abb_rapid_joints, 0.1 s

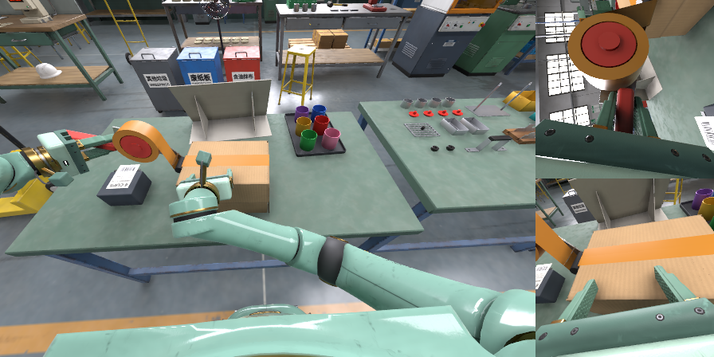R joints 39 -13 -68 97 9 -111 93, 468 136 968, 85 11 -51, 13 -99 0, 90. L joints 16 67 -8 90 142 -45 -164, 557 412 1024, 75 -60 -28, -1 41 -91, 25. Torso joints 329. Base. Head -3 52. Camera 143 -3 1358, 62 -4 -79, -6 -100 0
T_ROB_R: MoveAbsJ [39.1,-12.6,-67.7,97.3,8.8,-110.6,93.2], vmax, fine, tool0;
T_ROB_R: g_MoveTo 90.2;
T_ROB_L: MoveAbsJ [15.7,67.2,-8.4,90.4,141.5,-44.8,-164.1], vmax, fine, tool0;
T_ROB_L: g_MoveTo 25.1;
Set_torso [328.6];
Set_base [0.0,0.0,0.0];
Set_head [-3.3,51.9];

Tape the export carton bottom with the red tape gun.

T_ROB_R: MoveAbsJ [39.0,-12.4,-67.5,96.4,9.7,-110.0,93.0], vmax, fine, tool0;
T_ROB_L: MoveAbsJ [15.8,66.0,-8.8,90.4,138.9,-45.3,-164.4], vmax, fine, tool0;
T_ROB_L: g_MoveTo 0.4;
Set_base [0.0,-0.1,0.0];
Set_head [-3.4,51.9];
